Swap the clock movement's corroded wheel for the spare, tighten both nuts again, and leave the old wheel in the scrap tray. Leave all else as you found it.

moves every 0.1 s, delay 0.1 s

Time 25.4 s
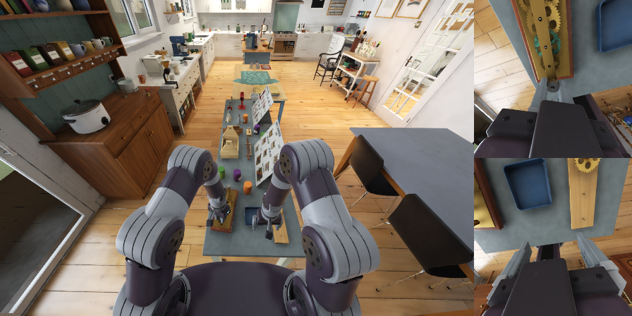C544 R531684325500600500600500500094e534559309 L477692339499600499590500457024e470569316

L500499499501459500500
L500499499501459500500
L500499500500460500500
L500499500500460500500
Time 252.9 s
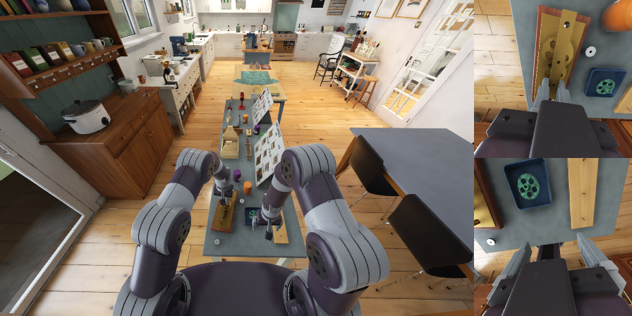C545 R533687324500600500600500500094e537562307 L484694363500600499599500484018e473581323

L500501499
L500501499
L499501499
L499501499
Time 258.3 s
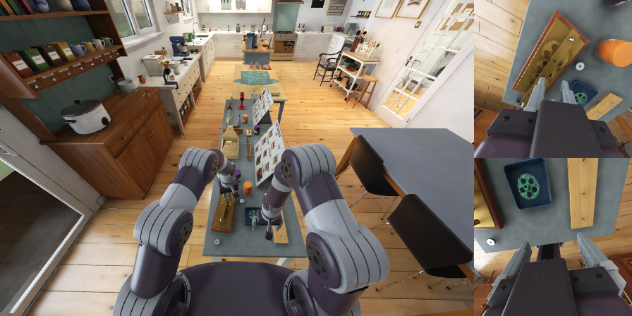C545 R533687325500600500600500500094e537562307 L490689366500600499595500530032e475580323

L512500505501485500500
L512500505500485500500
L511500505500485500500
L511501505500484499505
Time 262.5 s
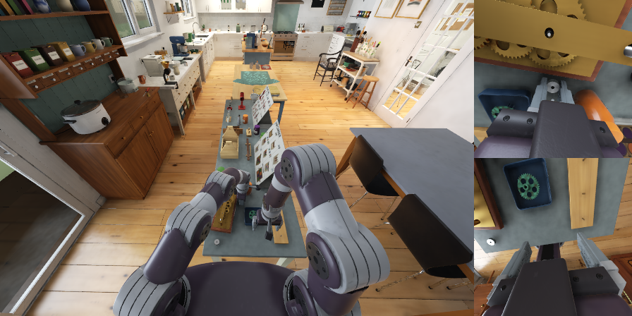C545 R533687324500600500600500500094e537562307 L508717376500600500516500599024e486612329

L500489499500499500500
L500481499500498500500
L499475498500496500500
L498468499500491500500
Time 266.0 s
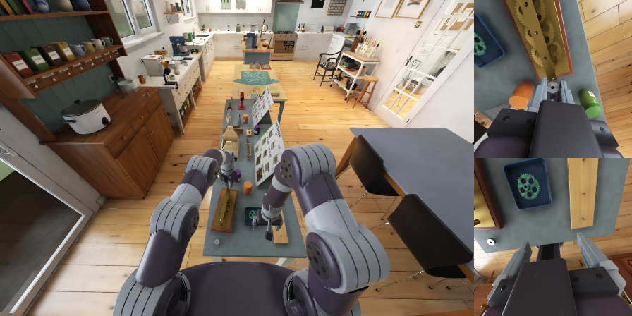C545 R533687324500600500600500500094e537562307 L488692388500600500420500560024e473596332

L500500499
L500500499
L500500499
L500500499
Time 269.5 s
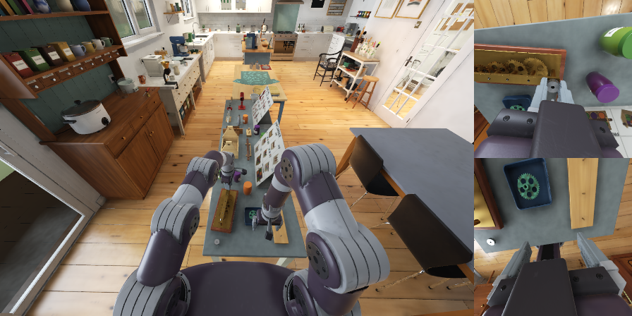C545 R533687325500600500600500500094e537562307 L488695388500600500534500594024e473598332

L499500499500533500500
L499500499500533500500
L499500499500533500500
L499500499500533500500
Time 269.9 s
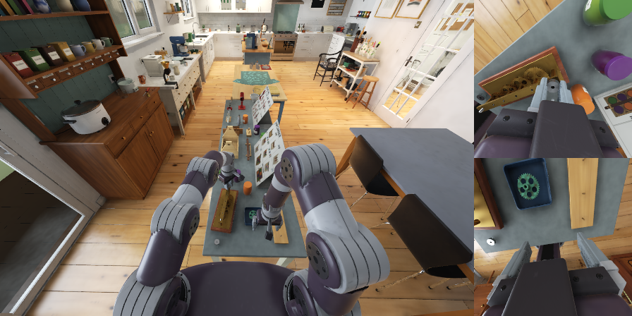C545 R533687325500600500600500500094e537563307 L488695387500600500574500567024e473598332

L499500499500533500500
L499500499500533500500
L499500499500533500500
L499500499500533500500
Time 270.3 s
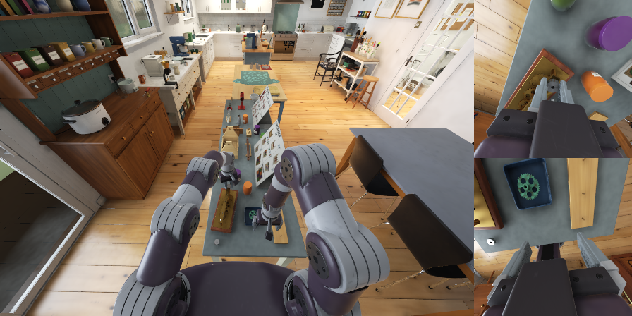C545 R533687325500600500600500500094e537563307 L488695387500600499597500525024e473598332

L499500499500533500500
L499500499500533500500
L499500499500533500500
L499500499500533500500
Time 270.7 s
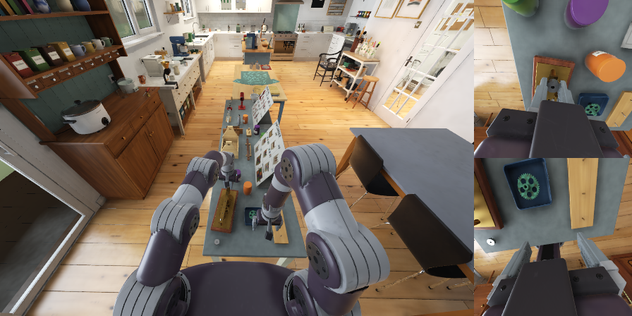C545 R533687325500600500600500500094e537562307 L488695387500600499597500476024e473598332

L499500499500533500500
L499500500500533500500
L499500500500533500500
L499500500500533500500
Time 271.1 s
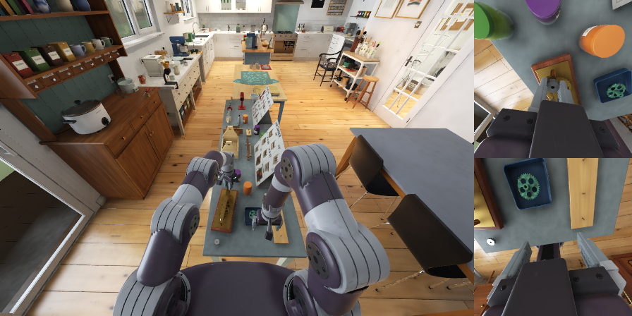C545 R533687324500600500600500500094e537562307 L488695387500600499575500434024e473598332

L499500500501533500500
L500500500501533500500
L500500500500533500500
L500500500500533500500
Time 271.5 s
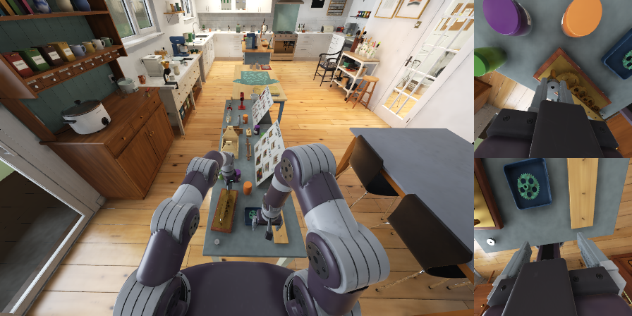C545 R533687325500600500600500500094e537563307 L488695388500600500535500406024e473598332

L500500500500533500500
L500500500500533500500
L500500500500533500500
L500499500500533500500
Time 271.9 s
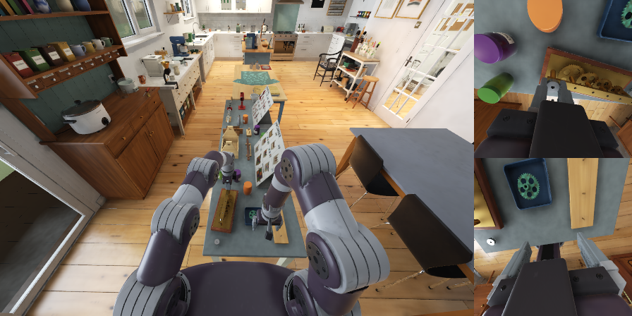C545 R533687325500600500600500500094e537563307 L488695388499600500487500401024e473598333

L500500500500533500500
L500500499500529500500
L500499499500522500500
L500500499500513500500
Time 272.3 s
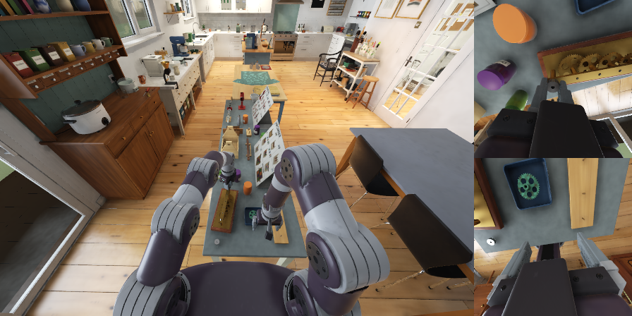C545 R533687325500600500600500500094e537563307 L488695388499600500443500418024e474598333

L500500499500506500500
hold
hold
hold
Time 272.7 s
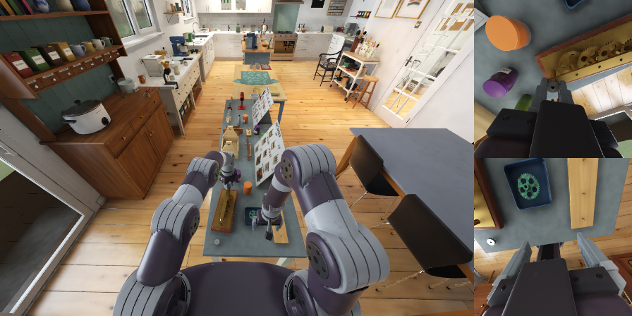C545 R533687325500600500600500500094e537562307 L488695388499600500434500425024e474598332

L500500499500500500514
L500500499500500500511
hold
hold
L499498499500496500500
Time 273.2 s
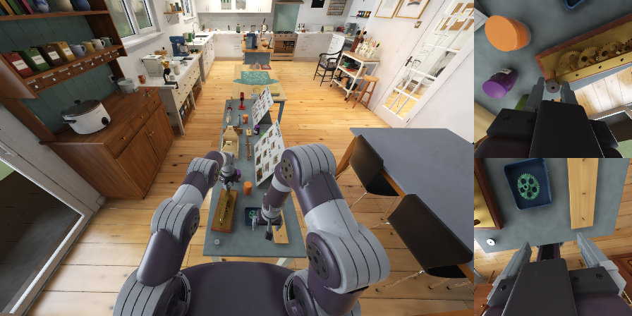C545 R533687325500600500600500500094e537562307 L488695388499600500433500425035e474598332

L500498499500485500500
L500499499501471500500
L500499498501457500500
L500499498500448500500
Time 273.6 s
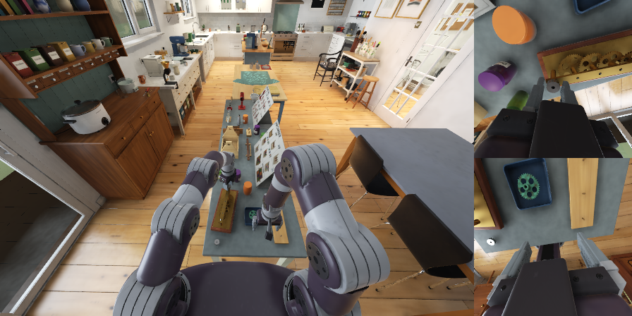C545 R533687324500600500600500500094e537562307 L488695388499600500451500413035e474598332

L500499499500444500500
L500499499500443500500
L500499499500443500500
L500499499500443500500
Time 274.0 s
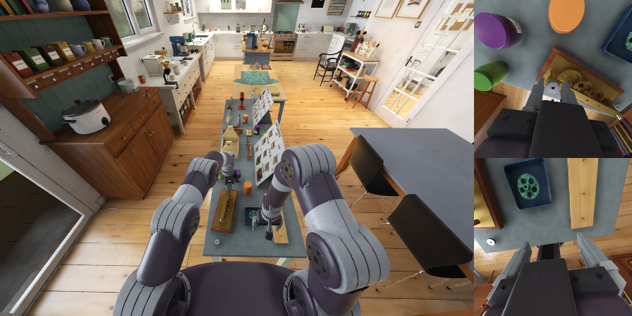C545 R533687324500600500600500500094e537562307 L488695388499600500528500404035e474598332

L500499499500443500500
L499499499500443500500
L499499499500443500500
L500499499501443500500
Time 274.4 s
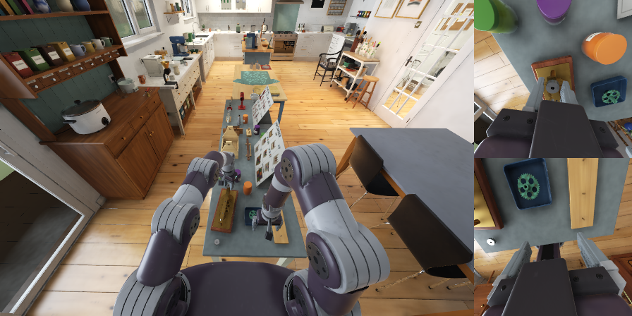C545 R533687324500600500600500500094e537562306 L488695387499600499590500457035e474598332

L500499499501444500500
L500499499500443499500
L499499499500443499500
L499499499500443500500
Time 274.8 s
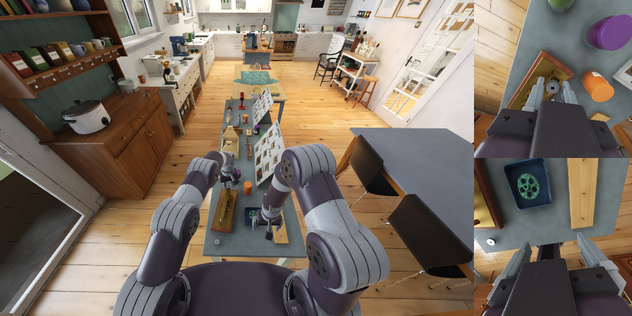C545 R533687324500600500600500500094e537562307 L488695388500600499592500538035e473598332

L500499499500443500500
L500499499500443500500
L500499499500443500500
L500499499501443500500
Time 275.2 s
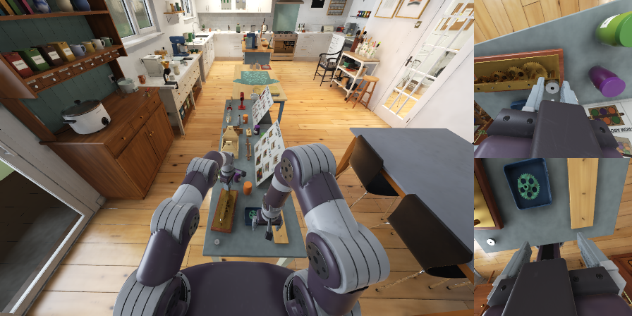C545 R533687324500600500600500500094e537562306 L488695388500600499533500594035e473598332

L500499499501443500500
L500499499500445500500
L500499498500454500500
L500499499500466500500
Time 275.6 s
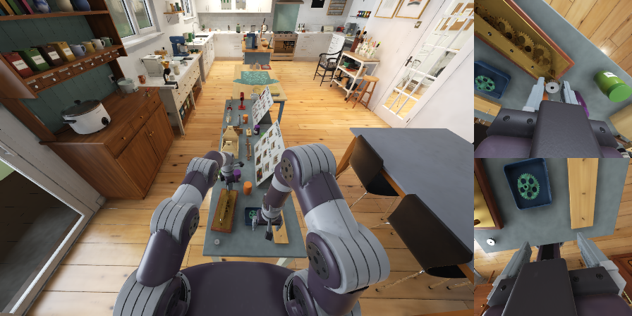C545 R533687324500600500600500500094e537562307 L488695388501600500453500588035e473598332

L500499499500481500500
hold
hold
L500499499500501500486
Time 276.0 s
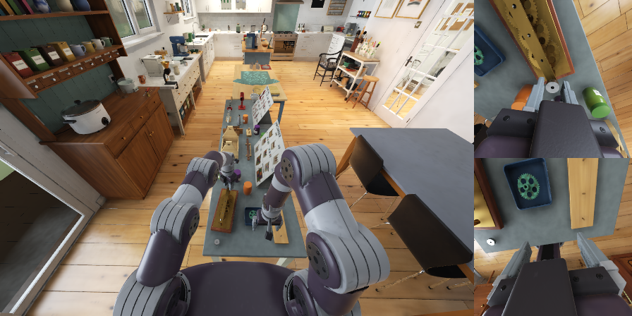C545 R533687324500600500600500500094e537562306 L488695388500600500427500568035e473598332

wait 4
L499499499500500500495
hold
hold
L500499499500513500500
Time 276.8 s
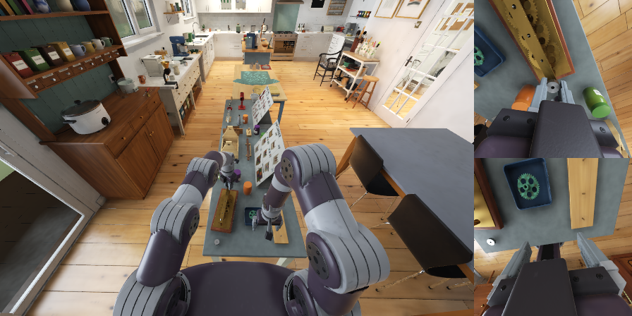C545 R533687324500600500600500500094e537562307 L488695388500600500427500569025e473598332

L500499499500529500500
L499499499500543500500
L499499499500551500500
L499499499500556500500
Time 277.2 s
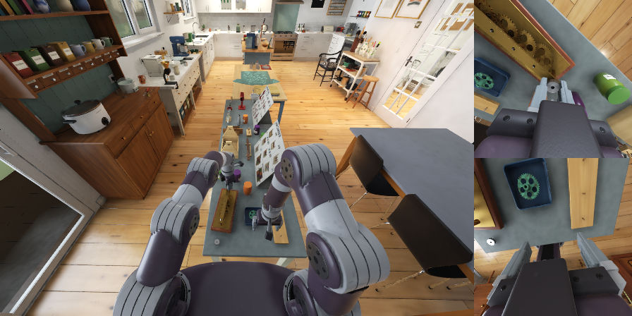C545 R533687324500600500600500500094e537562307 L488695388500600500466500594025e473598332

L499499499500557500500
L499499499500557500500
L499499499500557500500
L499499499500557500500
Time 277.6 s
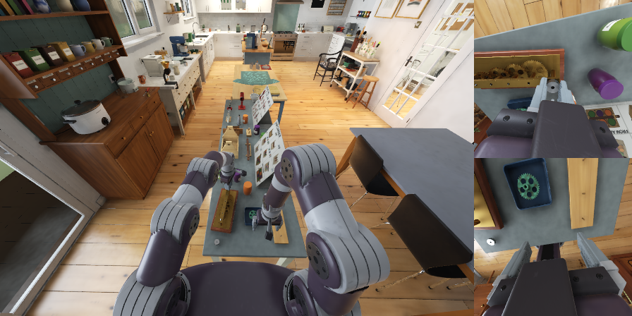C545 R533687324500600500600500500094e537562307 L488695387500600500547500588025e473598332

L499499499500557500500
L499499500500557500500
L499500500500557500500
L499500500500557500500
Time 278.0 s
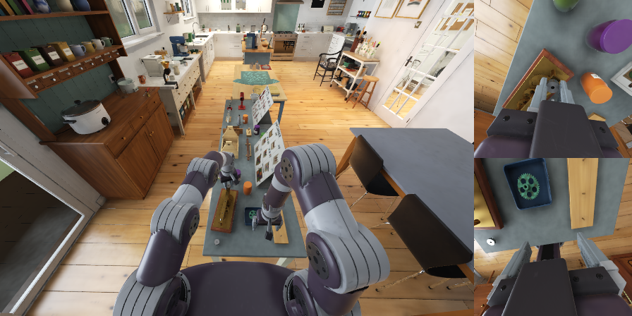C545 R533687324500600500600500500094e537562307 L488695387500600499597500524025e473598332

L499500500500557500500
L500500500500557500500
L500500500500557500500
L500500500500557500500
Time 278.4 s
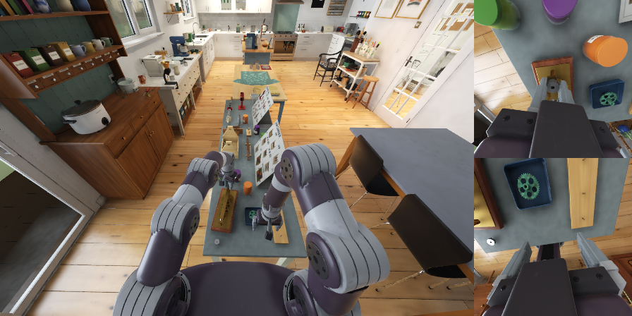C545 R533687325500600500600500500094e537563307 L488695388500600499583500444025e473599333

L500500499500557500500
L500500499500557500500
L500500499500557500500
L500500499500557499500
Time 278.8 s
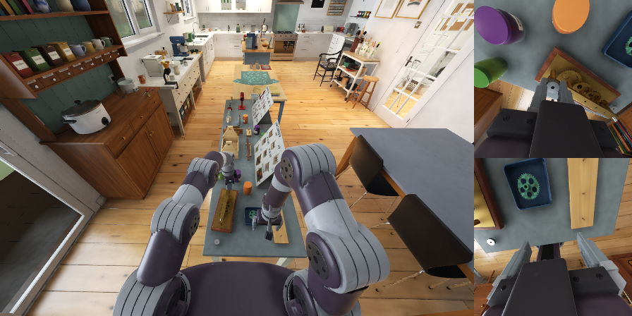C545 R533687325500600500600500500094e537563307 L488695388499600500514500401025e474599332

L500500499500555499500
L500500499500547500500
L500499499501537500500
L500499499501521500500
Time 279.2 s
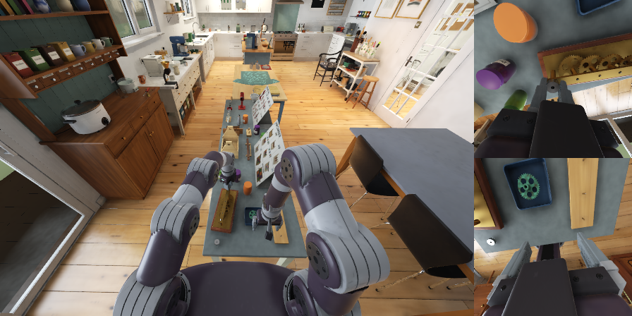C545 R533687324500600500600500500094e537562307 L488695388500600500443500418025e474598332

hold
L500499499500501500500
hold
hold
L500499499500500500514
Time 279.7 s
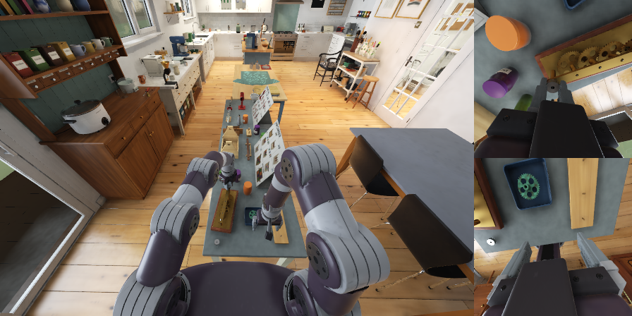C545 R533687324500600500600500500094e537562306 L488695388500600500434500425025e474598332

L500499499500500500510
hold
hold
L500499499500498500500
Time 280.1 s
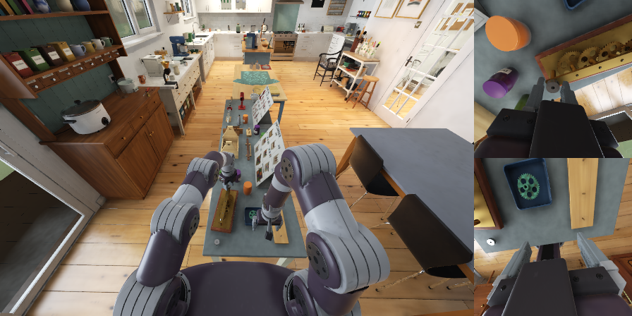C545 R533687324500600500600500500094e537562306 L488695388500600500434500425035e474598332

L500499499500486500500
L500499499500472500500
L499499499500458500500
L499499498500448500500
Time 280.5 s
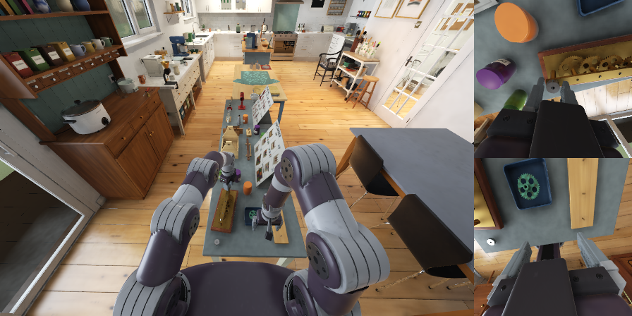C545 R533687324500600500600500500094e537562306 L488695388500600500457500410035e474598332

L500500498500444500500
L500499499500443500500
L500499499500443500500
L500499499500443500500
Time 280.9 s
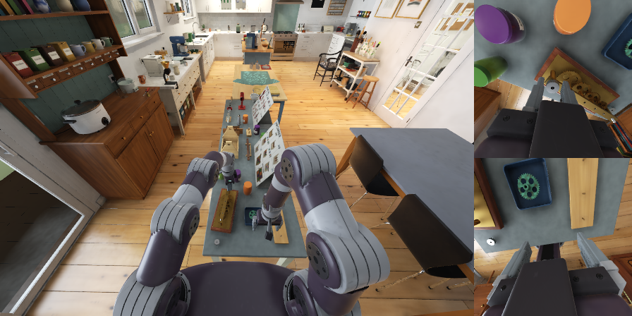C545 R533687324500600500600500500094e537562307 L488695388500600500536500407035e474599332

L500499499500443500500
L500499499500443500500
L500499499500443500500
L500499499500443500500
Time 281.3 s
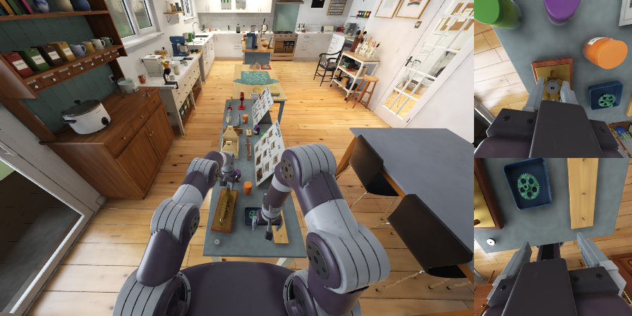C545 R533687324500600500600500500094e537562306 L488695387500600499593500465035e473599332

L499499499500443500500
L499499498500443500500
L500499498500443500500
L500499499500443500500
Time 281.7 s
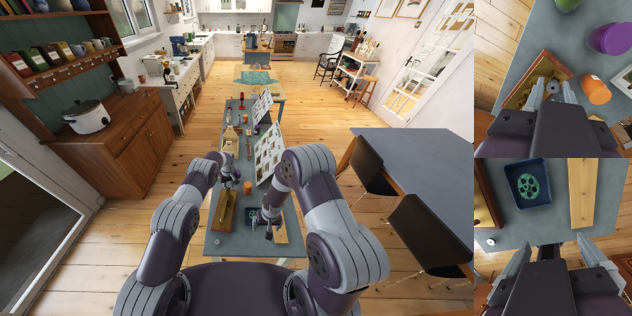C545 R533687324500600500600500500094e537562306 L488695387500600499589500546035e473599332

L500499499500443500500
L500499499501443500500
L500499499501443500500
L500499499500444500500
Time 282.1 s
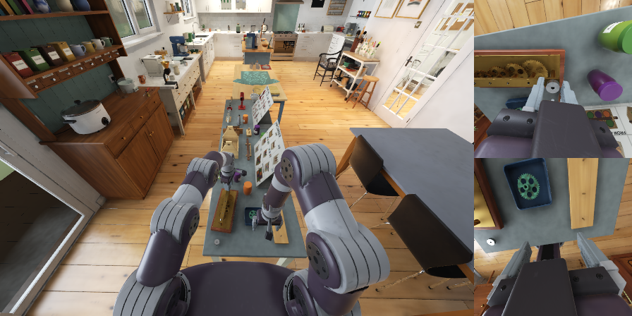C545 R533687324500600500600500500094e537562306 L488695387500600500525500597035e473598332

L499499499500444500500
L499499500500445500500
L500499499500452500500
L500499499500463500500
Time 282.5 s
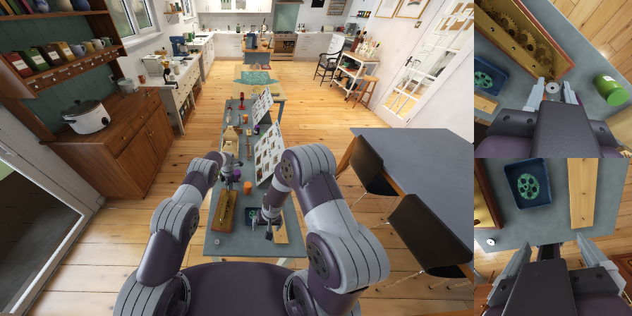C545 R533687324500600500600500500094e537562306 L488695388500600500447500585035e473598332

L500499499501480500500
L500499499501493500500
hold
L500499499500500500486
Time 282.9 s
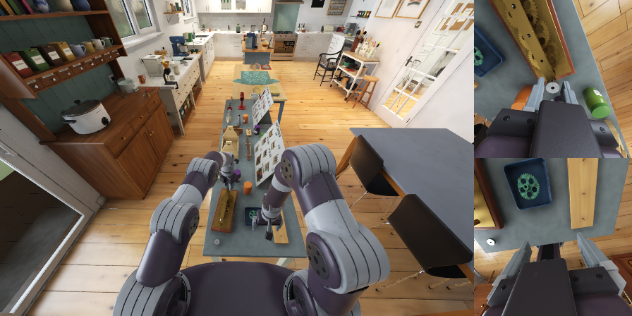C545 R533687324500600500600500500094e537562306 L488695388500600500427500568035e473598332

hold
hold
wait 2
L499499499500501500496
hold
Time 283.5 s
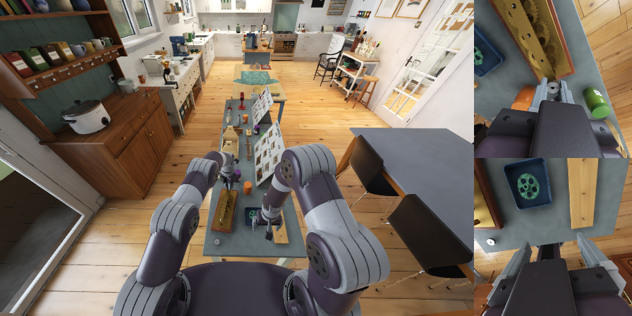C545 R533687324500600500600500500094e537562307 L488695388500600500427500568024e473598332

L500499499500500500500
hold
L500499499500502500500
L500499499500513500500
L499499499500527500500
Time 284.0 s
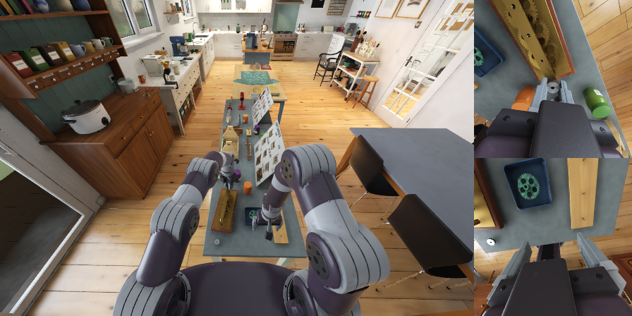C545 R533687324500600500600500500094e537562307 L488695388500600500428500570024e473598332

L499499499500542500500
L499499499500552500500
L499499499500556500500
L499499499500557500500
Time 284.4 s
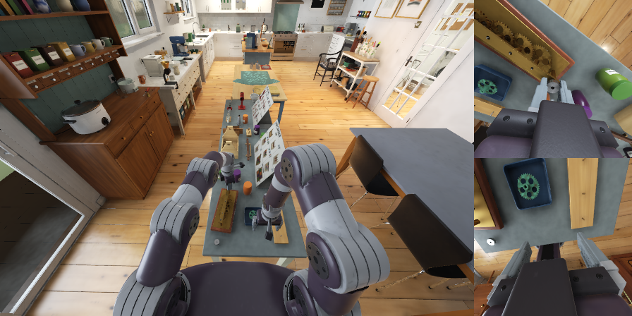C545 R533687324500600500600500500094e537562307 L488695388500600500476500597024e473598332

L499499499500557500500
L499499499500556500500
L499499499500557500500
L499499499500557500500
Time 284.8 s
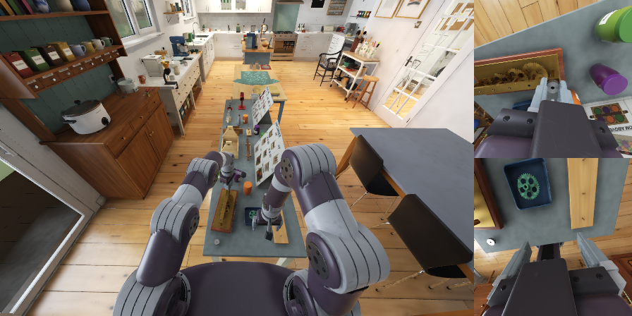C545 R533687324500600500600500500094e537562307 L488695387500600500556500583024e473599332

L499499499500557500500
L499499500500557500500
L499499500500557500500
L500499500500557500500
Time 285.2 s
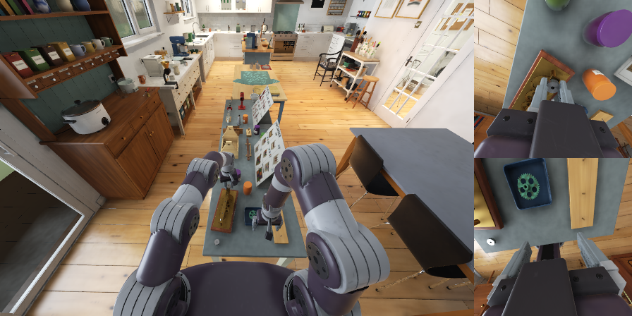C545 R533687324500600500600500500094e537562307 L488695387500600499599500514024e473599332

L500499500501557500500
L500499500501557500500
L500499500500557500500
L500499499500557500500
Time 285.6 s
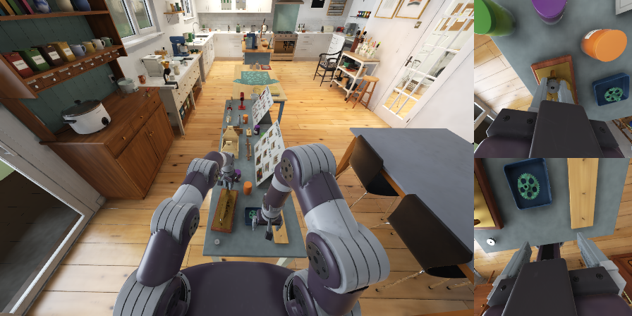C545 R533687325500600500600500500094e537562307 L488695388500600500576500435024e474599332

L500499499500557500500
L500499499500557500500
L500499499500557500500
L500499499500555500500
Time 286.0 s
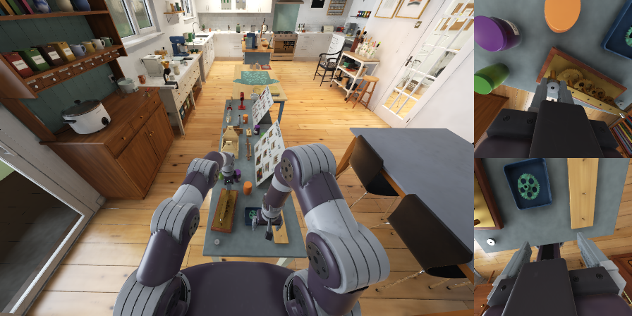C545 R533687324500600500600500500094e537562307 L488695387499600500503500400024e474599332

L500499499500547500500
L500499499500536500500
L500499499500521500500
hold
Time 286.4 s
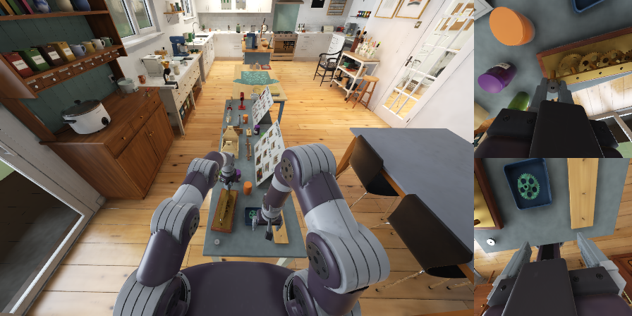C545 R533687324500600500600500500094e537562307 L488695388499600500439500421024e474599332

hold
hold
L500499499500500500515
L500499499500500500511
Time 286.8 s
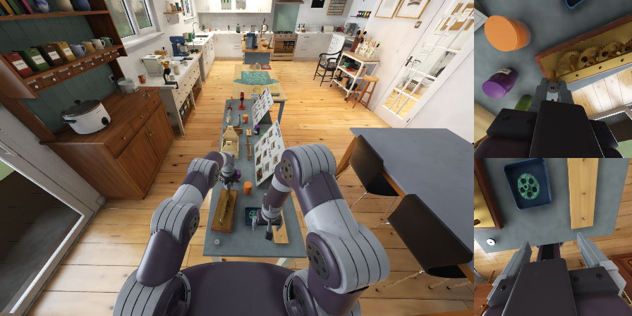C545 R533687324500600500600500500094e537562307 L488695388499600500434500425024e474599332

hold
hold
L500499499500492500500
L500498499500479500500
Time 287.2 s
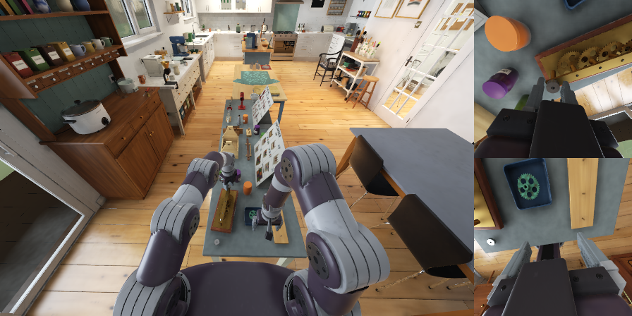C545 R533687324500600500600500500094e537562306 L488695388499600500434500425035e474599332

L499498499500465500500
L499498499500453500500
L499499498500446500500
L500499498500444500500
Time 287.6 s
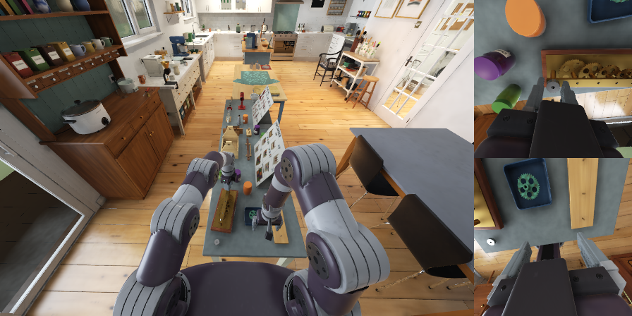C545 R533687324500600500600500500094e537562306 L488695388499600500475500403035e473599332

L500499499500443500500
L500499499500443500500
L500499499500443500500
L500499499500443500500
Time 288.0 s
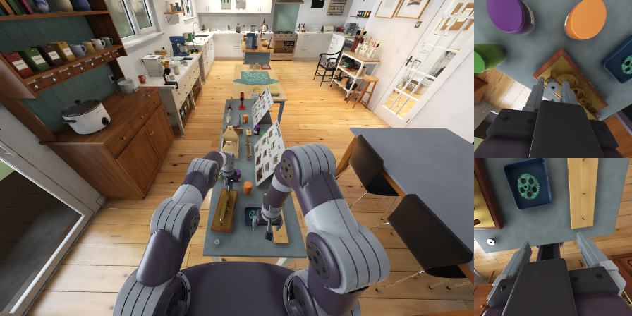C545 R533687324500600500600500500094e537562307 L488695388500600499555500416035e473599332

L500499499500443500500
L499499498500443500500
L500499498500443500500
L500499499500443500500
